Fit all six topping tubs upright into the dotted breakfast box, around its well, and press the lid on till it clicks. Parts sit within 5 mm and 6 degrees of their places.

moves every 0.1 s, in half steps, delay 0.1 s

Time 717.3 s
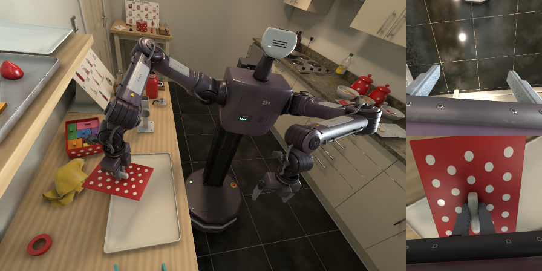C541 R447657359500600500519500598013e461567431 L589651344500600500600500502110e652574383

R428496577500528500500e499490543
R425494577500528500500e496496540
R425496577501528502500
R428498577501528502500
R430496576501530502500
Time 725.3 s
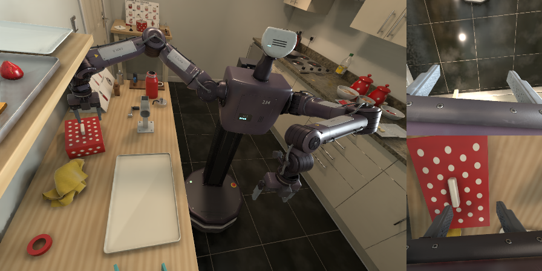C541 R398652424500600500589500546070e460567462 L589651344500600500600500502110e652574383

R597502516
R589500515
R577500514
R556500510
R535500507
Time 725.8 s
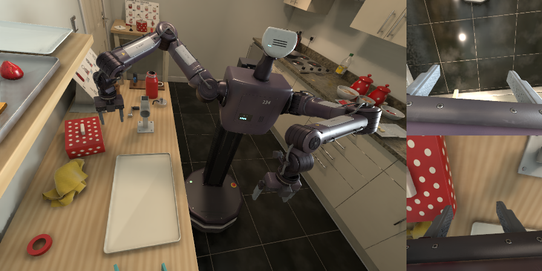C541 R422653427500600500589500546070e471564482 L590651344500600500600500502110e652574382

R517500504
hold
hold
hold
hold
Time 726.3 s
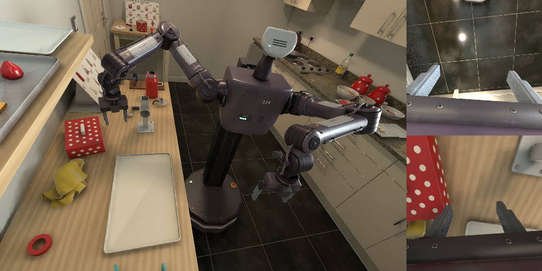C541 R424653427500600500589500546070e471564483 L589651344500600500600500502110e652574382

hold
hold
hold
hold
hold
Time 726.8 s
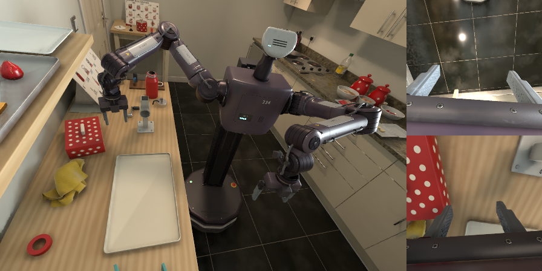C541 R424653427500600500589500546070e471564483 L589651344500600500600500502110e652574382

hold
hold
hold
hold
hold
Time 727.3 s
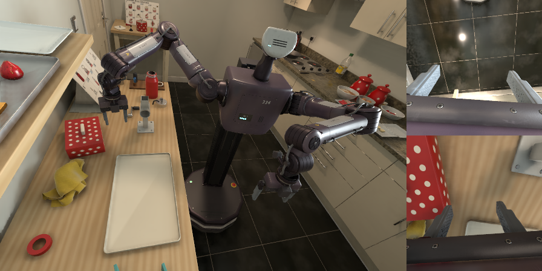C541 R424653427500600500589500546070e471564483 L589651344500600500600500502110e652574382

done
